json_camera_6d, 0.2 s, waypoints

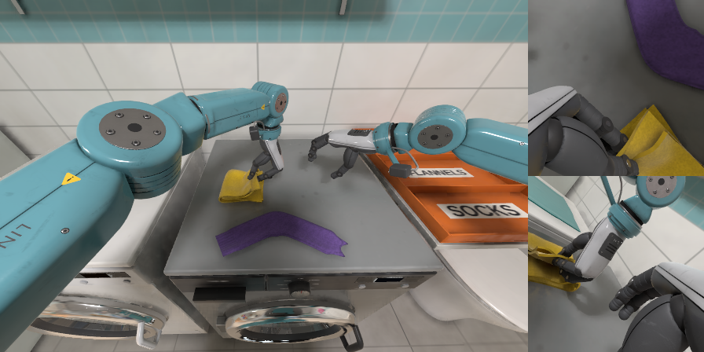R 159 -29 468, -26 57 78, -71 -66 25, 58, tips 15 10 124, 21 83 125, 4 83 126. L -25 6 522, -61 61 50, -79 -46 -40, 1, tips 16 -33 126, 24 -48 125, 5 -51 127. Base. Head 0 40. Camera 389, 0 -76 -64
{"right": {"position": [0.159, -0.029, 0.468], "rotation": [-0.660, 0.485, -0.574, -0.706, -0.661, 0.254], "gripper": 0.058, "thumb": [0.015, 0.010, 0.124], "index": [0.021, 0.083, 0.125], "middle": [0.004, 0.083, 0.126]}, "left": {"position": [-0.025, 0.006, 0.522], "rotation": [0.017, 0.643, -0.766, -0.791, -0.460, -0.403], "gripper": 0.001, "thumb": [0.016, -0.033, 0.126], "index": [0.024, -0.048, 0.125], "middle": [0.005, -0.051, 0.127]}, "base": [0.000, 0.000, 0.000], "head": [0.000, 0.701]}

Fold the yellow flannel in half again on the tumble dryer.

{"right": {"position": [0.159, -0.029, 0.468], "rotation": [-0.660, 0.485, -0.574, -0.706, -0.661, 0.254], "gripper": 0.057, "thumb": [0.015, 0.010, 0.124], "index": [0.021, 0.083, 0.125], "middle": [0.004, 0.083, 0.126]}, "left": {"position": [-0.028, 0.004, 0.521], "rotation": [0.007, 0.644, -0.765, -0.785, -0.470, -0.403], "gripper": 0.000, "thumb": [0.017, -0.053, 0.120], "index": [0.020, -0.039, 0.121], "middle": [0.004, -0.042, 0.122]}, "base": [0.000, 0.000, 0.000], "head": [0.002, 0.701]}
